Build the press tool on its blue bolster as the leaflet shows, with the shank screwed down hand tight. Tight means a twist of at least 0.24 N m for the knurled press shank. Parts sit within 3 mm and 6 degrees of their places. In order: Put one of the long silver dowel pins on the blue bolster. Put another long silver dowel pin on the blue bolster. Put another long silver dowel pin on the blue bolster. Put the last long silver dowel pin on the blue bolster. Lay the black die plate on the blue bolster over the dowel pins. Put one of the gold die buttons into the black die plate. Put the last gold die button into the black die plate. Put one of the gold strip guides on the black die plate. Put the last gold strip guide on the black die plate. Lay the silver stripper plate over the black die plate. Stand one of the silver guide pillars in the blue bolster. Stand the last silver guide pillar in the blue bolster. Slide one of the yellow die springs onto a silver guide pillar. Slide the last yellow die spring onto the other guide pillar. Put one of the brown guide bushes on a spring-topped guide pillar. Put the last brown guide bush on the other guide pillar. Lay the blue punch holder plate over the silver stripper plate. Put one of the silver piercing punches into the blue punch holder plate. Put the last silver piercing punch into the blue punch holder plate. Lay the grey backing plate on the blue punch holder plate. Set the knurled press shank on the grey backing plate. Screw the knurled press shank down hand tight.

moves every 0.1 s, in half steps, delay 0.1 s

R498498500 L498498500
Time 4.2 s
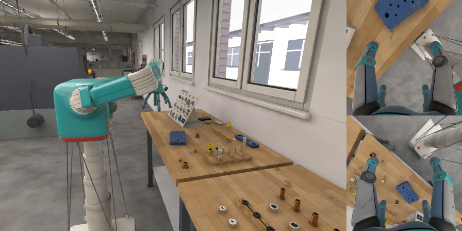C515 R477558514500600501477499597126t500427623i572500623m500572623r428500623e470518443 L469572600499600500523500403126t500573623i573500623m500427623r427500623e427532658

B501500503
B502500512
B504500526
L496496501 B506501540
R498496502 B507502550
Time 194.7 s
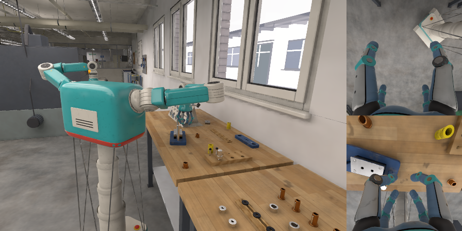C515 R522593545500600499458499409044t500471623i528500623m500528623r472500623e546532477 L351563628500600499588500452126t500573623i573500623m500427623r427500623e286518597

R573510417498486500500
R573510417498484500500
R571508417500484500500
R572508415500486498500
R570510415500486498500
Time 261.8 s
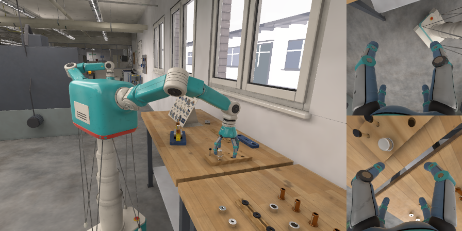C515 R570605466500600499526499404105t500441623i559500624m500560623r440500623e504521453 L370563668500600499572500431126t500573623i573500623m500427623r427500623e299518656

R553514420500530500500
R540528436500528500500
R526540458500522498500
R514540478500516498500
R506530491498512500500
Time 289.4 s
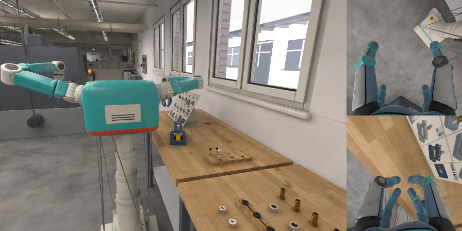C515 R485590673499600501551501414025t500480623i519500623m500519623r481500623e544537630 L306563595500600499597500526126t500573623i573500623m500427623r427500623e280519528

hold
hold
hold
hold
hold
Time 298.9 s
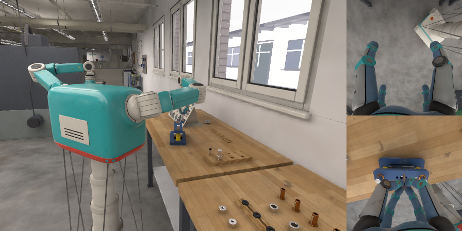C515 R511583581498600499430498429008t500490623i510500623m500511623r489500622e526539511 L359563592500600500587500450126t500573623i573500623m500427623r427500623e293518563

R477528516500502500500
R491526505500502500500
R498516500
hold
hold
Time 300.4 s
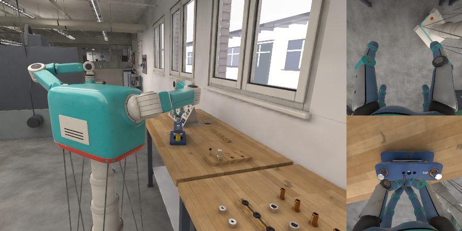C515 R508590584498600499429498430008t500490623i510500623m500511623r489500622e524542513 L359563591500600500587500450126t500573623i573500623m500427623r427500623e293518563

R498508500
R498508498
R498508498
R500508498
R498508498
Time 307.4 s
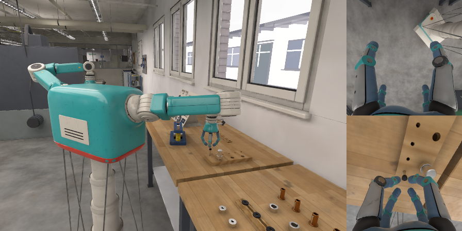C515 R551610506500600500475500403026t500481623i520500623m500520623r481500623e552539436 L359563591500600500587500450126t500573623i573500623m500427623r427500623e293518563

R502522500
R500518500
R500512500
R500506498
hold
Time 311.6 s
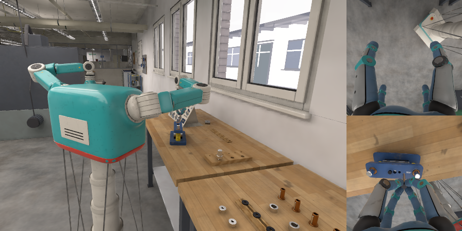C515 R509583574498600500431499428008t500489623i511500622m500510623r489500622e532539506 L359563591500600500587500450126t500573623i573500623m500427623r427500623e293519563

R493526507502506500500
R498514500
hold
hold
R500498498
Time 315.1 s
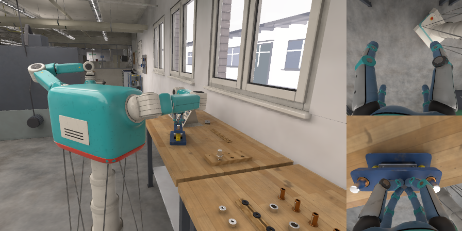C515 R508602575499600500428499430008t500489622i511500622m500510623r489500622e531549506 L359563591500600500587500450126t500573623i573500623m500427623r427500623e293519563

hold
R498500500
Ri479499487r521499486
R500498498
hold
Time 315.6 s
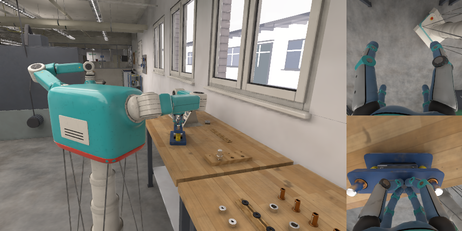C515 R508603575499600500428500430008t500489622i511500622m500510623r489500622e531549506 L359563591500600500587500450126t500573623i573500623m500427623r427500623e293519563

Rt500509495i489499494m500487493r511499494
Rt500501500i499500500m500499500r501500500
Rt500499500i501500500m500501500r499500500
Rt500498500i502500500m500503500r498500500
Rt500497499i503500499m500504499r497500499
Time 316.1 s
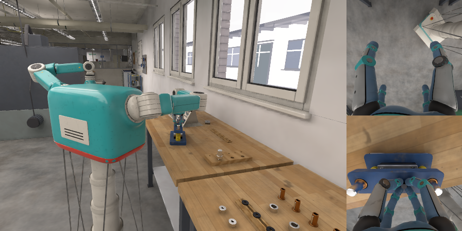C515 R508603575499600500428500430011t500487623i513500623m500512624r487500623e532549506 L359563591500600500587500450126t500573623i573500623m500427623r427500623e293519563

hold
hold
Rm500503500
Rt500499501i502500501r499500501
R498496500r498500501
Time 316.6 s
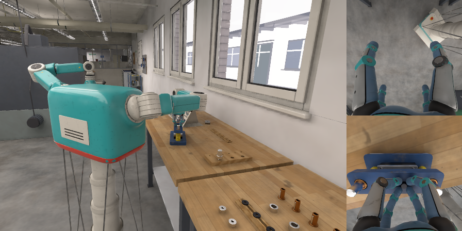C515 R508603575499600500428500430018t500485622i515500622m500516623r485500622e532549506 L359563591500600500587500450126t500573623i573500623m500427623r427500623e293519563

Rt500499501
Rt500498500
hold
Rt500499500
hold
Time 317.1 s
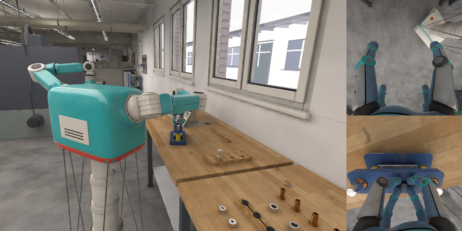C515 R508603575499600500428500430021t500483623i516500623m500517623r483500623e531549506 L359563591500600500587500450126t500573623i573500623m500427623r427500623e293519563

hold
R500472498
R503444494500498500500t500496500i505500500m500505500r495500500
R520428481500494500500t500487500i514500500m500513500r487500500
R539430464500490500500t500480500i521500500m500521500r479500500
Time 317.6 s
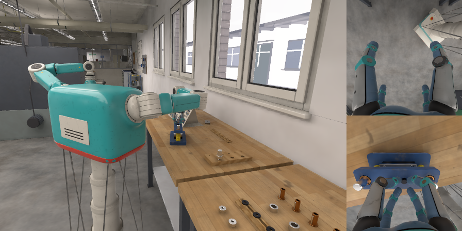C515 R509594574499600500430500429029t500478623i521500623m500521623r479500623e533544505 L359563592500600500587500450126t500573623i573500623m500427623r427500623e293519563

R562454448500488500500t500475500i526500500m500526500r474500500
R576490434500488500500t500479500i523500500m500523500r477500500
R583510429498488500500m500515500r485500500
R583516429498488500500
R583518429500488500500
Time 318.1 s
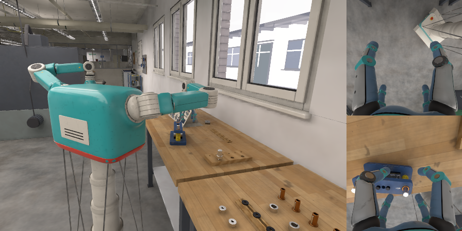C515 R530591557500600500438500421084t500451623i549500623m500549623r451500623e545542486 L360563591500600500587500450126t500573623i573500623m500427623r427500623e293519563

R583520429500486500500i501500500
R583518429500486500500
R581518429500488500500
R578518426500488500500
R576518424500488500500
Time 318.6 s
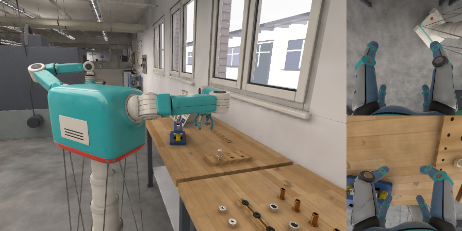C515 R550596540500600500447500415086t500450623i550500623m500550623r450500623e552543465 L359563591500600500587500450126t500573623i573500623m500427623r427500623e293519563

R576518422500488500500
R573520419500488500500
R569520417498488500500
R568518414500488500500
R564518412500488500500
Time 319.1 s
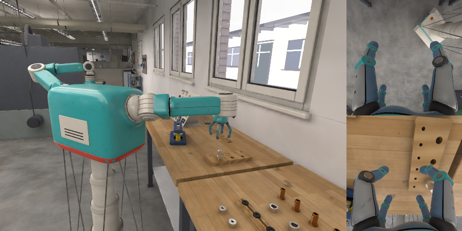C515 R573603516500600500459500409086t500450623i550500623m500550623r450500623e553541446 L359563591500600500587500450126t500573623i573500623m500427623r427500623e293519563

R561518407500488500500
R557518406500488500500
R555518406500488500500
R553518406500488500500
R551518403500488500500
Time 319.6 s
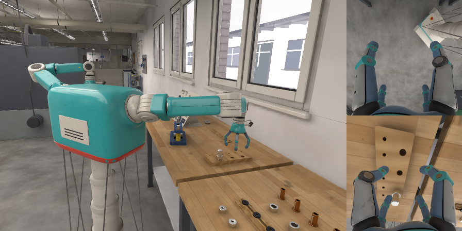C515 R587608494500600500468500405086t500450623i550500623m500550623r450500623e550538431 L359563591500600500587500450126t500573623i573500623m500427623r427500623e293519563

R551518403500488500500
R551518405500488500500
R551516407500488500500
R548516413500488500500
R539514426500490498500
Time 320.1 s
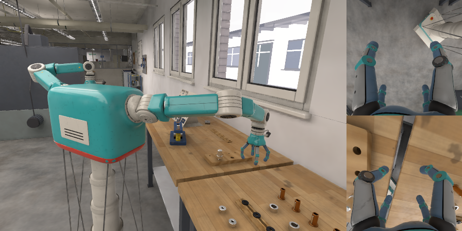C515 R602613468499600500479500402086t500450623i550500623m500550623r450500623e548537424 L359563591500600500587500450126t500573623i573500623m500427623r427500623e293519563

R531510438500492500500
R524506455500494500500
R517506471498496500500
R509502483
hold
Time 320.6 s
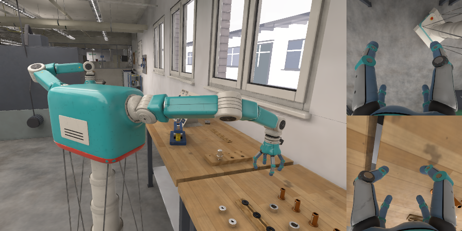C515 R609616455500600500485500401086t500450623i550500623m500550623r450500623e548538424 L359563591500600500587500450126t500573623i573500623m500427623r427500623e293519563

hold
hold
B502500502
B506500510
B513500522
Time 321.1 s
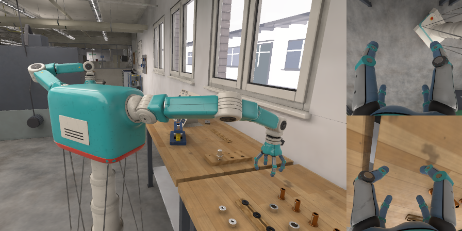C515 R610616457500600500486500401086t500450623i550500623m500550623r450500623e549538426 L359563592500600500587500451126t500573623i573500623m500427623r427500623e293519563

R499500504 B520501534
R501500506500498500500 L499500504 B525501545
R501498504 B531502555
R500498502 L498498498 B537503561
R499498504 B542504566
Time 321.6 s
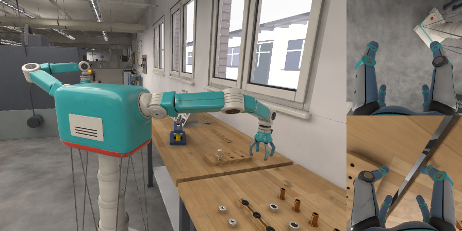C515 R617616505500600500504500400086t500450623i550500623m500550623r450500623e563538464 L347563594500600500594500466126t500573623i573500623m500427623r427500623e287518555

R499498504 B545505571
B546506574
B549508570
B548509562
B548510558
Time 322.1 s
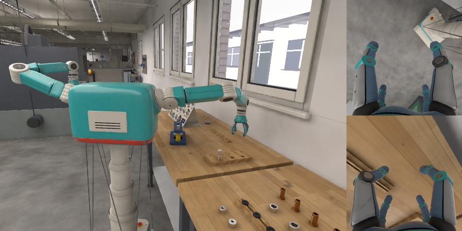C515 R611616592500600500534500406086t500450623i550500623m500550623r450500623e572539535 L326563594500600500600500497126t500573623i573500623m500427623r427500623e282518537

B545511555
B542512550
R498496498 L498498500 B537514543
B532515535
B526516525
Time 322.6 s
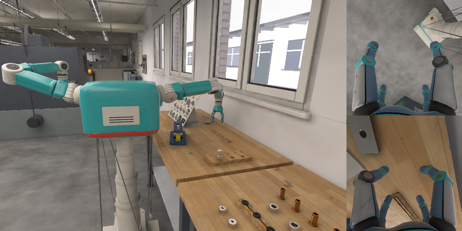C515 R587616660500600500557500418086t500450623i550500623m500550623r450500623e563538595 L311563591500600500598500522126t500573623i573500623m500427623r427500623e282519525

B520518515
R503496494 B514519505
L500498498 B507520494
R503496492 L503496496
R503496492 L503496494
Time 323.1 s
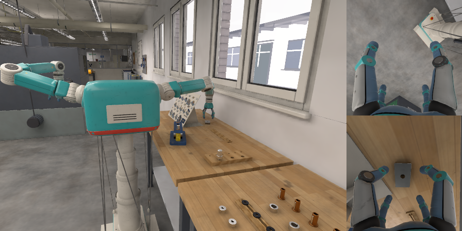C515 R580616674501600499560499420086t500450623i550500623m500550623r450500623e559538609 L307563594500600500597500526126t500573623i573500623m500427623r427500623e281519525

hold
hold
hold
hold
hold
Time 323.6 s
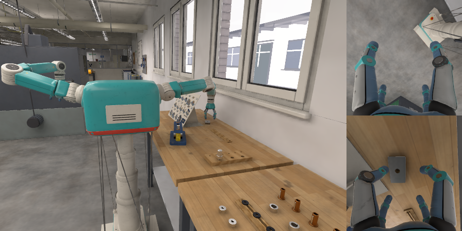C515 R580616673500600500560500420086t500450623i550500623m500550623r450500623e560538608 L307563593500600500597500526126t500573623i573500623m500427623r427500623e281519526

R502498511 B500500500
R506500523
R503500527
R505498519
hold
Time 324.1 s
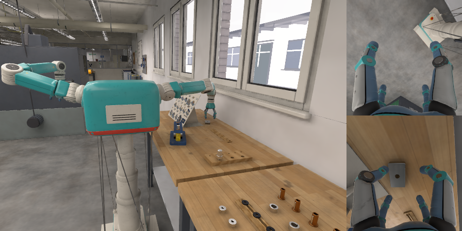C515 R581617678500600500560500420086t500450623i550500623m500550623r450500623e558542612 L307563593500600500597500526126t500573623i573500623m500427623r427500623e281519526

hold
R500498500
hold
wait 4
R492510499
R482522497
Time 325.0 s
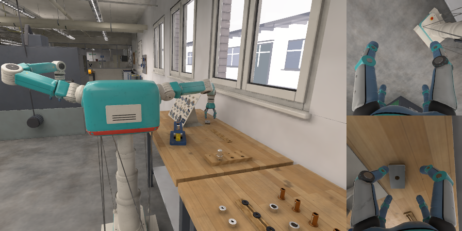C515 R581618678500600500560500420086t500450623i550500623m500550623r450500623e558543613 L307563593500600500597500526126t500573623i573500623m500427623r427500623e281519526

R478530496500498502500
R480530497
R486530498
R494528499
R498524498
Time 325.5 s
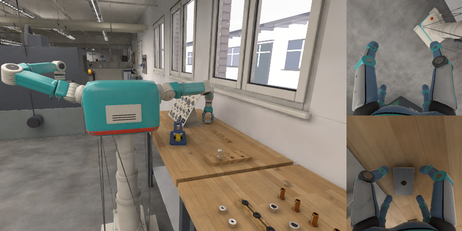C515 R576626678499600500561500421086t500450623i550500623m500550623r450500623e558546613 L307563593500600500597500526126t500573623i573500623m500427623r427500623e281519526

R500516498
R500506498
hold
R500498500
R500498500t500504500i496500500m500496500r504500500
Rt500505500i495500500m500495500r505500500
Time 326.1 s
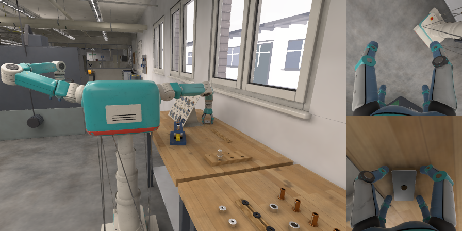C515 R576629678499600500561500421083t500452623i548500623m500548623r452500623e557547613 L307563593500600500597500526126t500573623i573500623m500427623r427500623e281519526

Ri495500500m500495500r505500500
Rt500504500i495500500m500495500r505500500
Rt500505500i495500500m500495500r505500500
Ri495500500m500495500r505500500
Rt500505500i495500500m500495500r505500500
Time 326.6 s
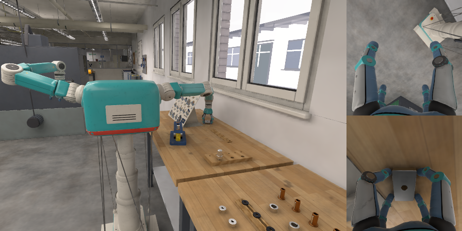C515 R576629678499600500561500421069t500459623i541500623m500541623r459500623e557547613 L307563593500600500597500526126t500573623i573500623m500427623r427500623e281519526

Rt500505500i495500500m500495500r505500500
Rt500505500i495500500m500495500r505500500
Rt500501500i499500500m500499500r501500500
Rt500515496i478500494m500479494r521500494
Rt500529489i460500482m500460482r540500482
Rt500538480i450500468m500451468r550500468
Ri452500469m500452470r548500469
Rt500535481
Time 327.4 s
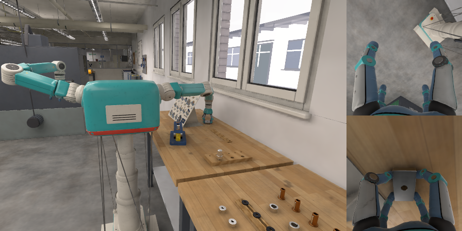C515 R576629678499600500561500421057t500465622i536500623m500535622r464500622e557547613 L308563593500600500597500526126t500573623i573500623m500427623r427500623e281519526

Rt500535482r547500470
hold
R500492498
R500476498
R500454500502496500500
R500436500502492500500
R500426498500490500500
R500432498500490500500
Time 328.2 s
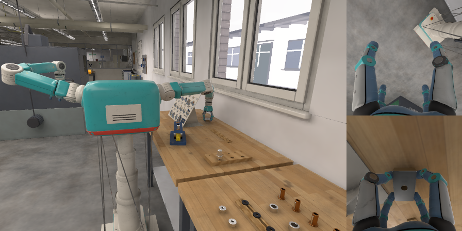C515 R577619678499600500564500423057t500465622i536500623m500535622r464500622e559541611 L308563593500600500597500526126t500573623i573500623m500427623r427500623e281519526

R500442500500490500500
R498456498500492502500
R498466498
R498480500500498500500
hold
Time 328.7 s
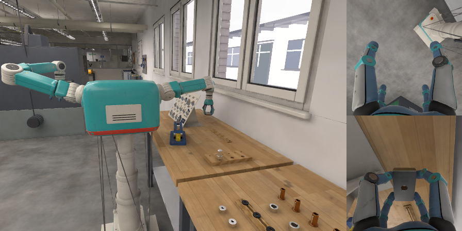C515 R576608678499600500569501427057t500465622i536500623m500535622r464500622e559537609 L308563593500600500597500526126t500573623i573500623m500427623r427500623e281519526

hold
hold
B498500497
R500496498 B493500490
B486500478
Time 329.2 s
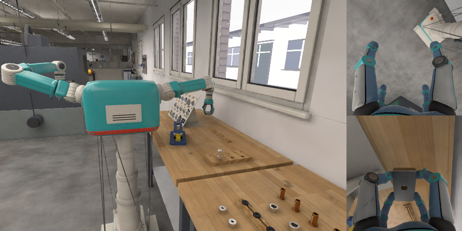C515 R578608675499600500568500427057t500465622i536500623m500535622r464500622e560537606 L308563594500600499597500525126t500573623i573500623m500427623r427500623e281519526

R504492490 B478500467
R504492490 L501496494 B470499457
B463499447
R500496498 L500498500 B458498434
R503496496 B454498423
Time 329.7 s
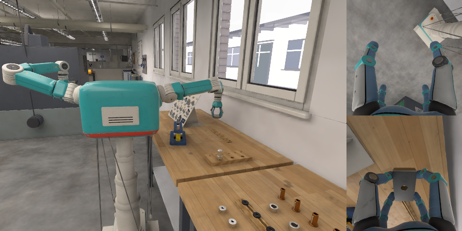C515 R594608639499600500559500419057t500465622i536500623m500535622r464500622e568537569 L316563593500600500599500513126t500573623i573500623m500427623r427500623e281519530

R501494496 L500498498 B450498414
B447498403
L500498498 B446498396
R498494498 B446498393
B448497393
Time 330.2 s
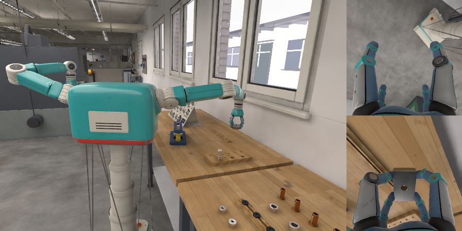C515 R613608567499600500538501407057t500465622i536500623m500535622r464500622e571536504 L332563589500600500599500489126t500573623i573500623m500427623r427500623e283519538

B451497395
B454496400
B459496406
B465495414
B471495423
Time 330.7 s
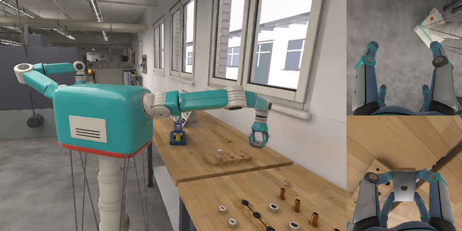C515 R616607494499600501514501401057t500465622i536500623m500535622r464500622e560536446 L348563584500600500594500465126t500573623i573500623m500427623r427500623e288519547

B477495433
R500496502 B484495445
R499496504 L498498502 B492494461
R501496506 L498498502
R501496506
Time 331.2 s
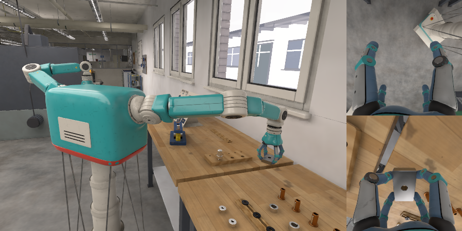C515 R612608459499600501500501400057t500465622i536500623m500535622r464500622e552536422 L360563585500600500588500452126t500573623i573500623m500427623r427500623e294519555

R499494506 L496500499
hold
hold
hold
hold
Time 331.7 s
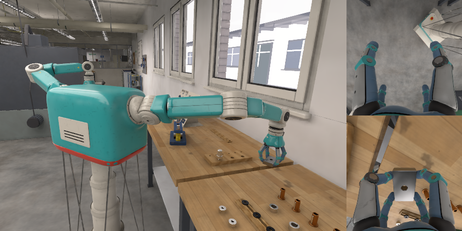C515 R612607458499600501499501400057t500465622i536500623m500535622r464500622e552537421 L360563585500600500587500451126t500573623i573500623m500427623r427500623e295519556

hold
hold
R483490517500496500500 B500500500
R465486541500492500500
R449482560500490500500
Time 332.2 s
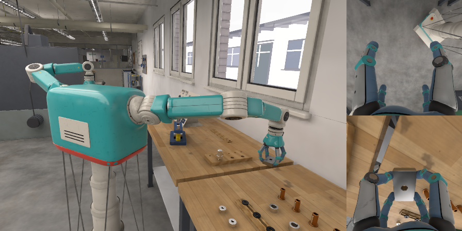C515 R610607461499600501501501400057t500465622i536500623m500535622r464500622e551535421 L361563585500600500587500451126t500573623i573500623m500427623r427500623e295519556

R437480570500488500500
R432478577500486500500
R429476581500486500500
R429476583500486500500
R428476585502486500500
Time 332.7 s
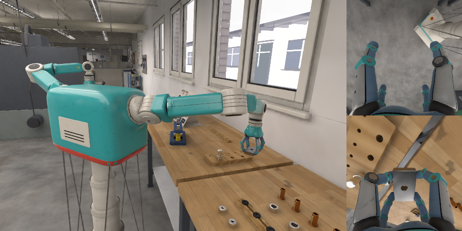C515 R592602481500600500513500401057t500465622i536500623m500535622r464500622e552534423 L361563585500600500587500451126t500573623i573500623m500427623r427500623e295519556

R431478583502486500500
R429478583500486500500
R429476583500486500500
R429476581500486500500
R427478583500484500500
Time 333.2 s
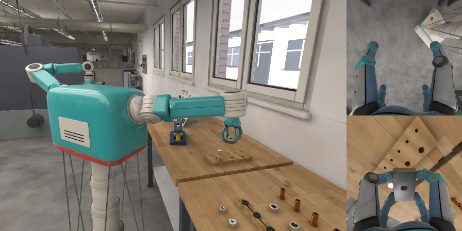C515 R573597504500600501526501404057t500465622i536500623m500535622r464500622e555539435 L361563585500600500587500451126t500573623i573500623m500427623r427500623e295519556

R429478583502484500500e508512570
R429476581502486500500
R429476581500486500500
R429478583500486500500
R429478583500486500500
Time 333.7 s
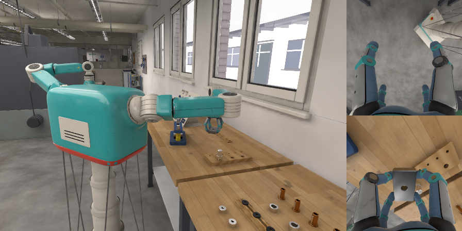C515 R553592527500600501540501408057t500465622i536500623m500535622r464500622e556543456 L361563585500600500587500451126t500573623i573500623m500427623r427500623e295519556

R429476581500486500500
R427476581500486500500
R429476583502484500500
R429476581502484500500
R427476581500486500500
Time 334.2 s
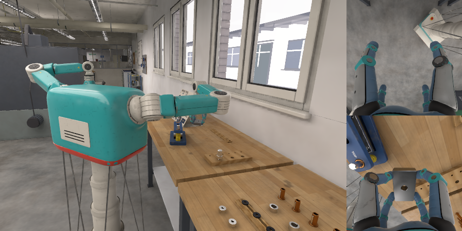C515 R532586552499600501553501415057t500465622i536500623m500535622r464500622e549544481 L361563585500600500587500451126t500573623i573500623m500427623r427500623e295519556

R427476581500486500500
R429478583502486498500
R429486581502486498500
R434508574502486500500
R447532560500486500500
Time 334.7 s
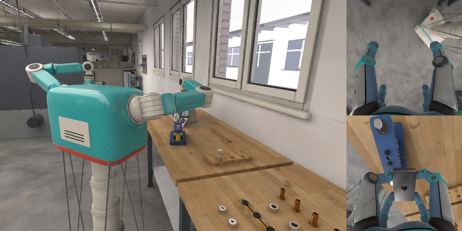C515 R514584572500600501563501422057t500465622i536500623m500535622r464500622e532542504 L361563585500600500587500451126t500573623i573500623m500427623r427500623e295519556

R465548539500488500500
R480554519502492500500
R493546505502494500500
R498530500502494500500
R500512498
